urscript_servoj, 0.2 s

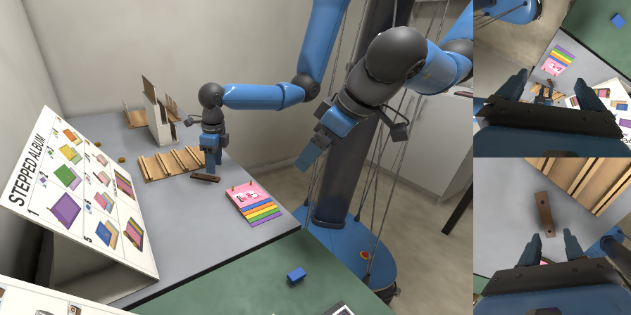R joints 55 2 95 0 -97 -138, 295 -517 53, 0 0 -100, -99 11 0, 45. L joints -42 41 62 25 -100 -71, 451 -250 216, -27 -33 -91, 87 -49 -8, 94. Torso joints 732. Base. Camera 916 -334 458, -85 -15 -50, -18 98 2
servoj([0.9523, 0.0362, 1.6553, 0.0021, -1.6875, -2.4158]) # right
rq_move(134) # right
servoj([-0.7388, 0.7109, 1.0795, 0.4434, -1.7459, -1.2423]) # left
rq_move(0) # left
set_torso([0.732])
set_base([0.000, 0.000, 0.0000])

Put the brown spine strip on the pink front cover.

servoj([0.9747, 0.0802, 1.6031, 0.0017, -1.6800, -2.4474]) # right
set_base([0.000, 0.000, 0.0001])
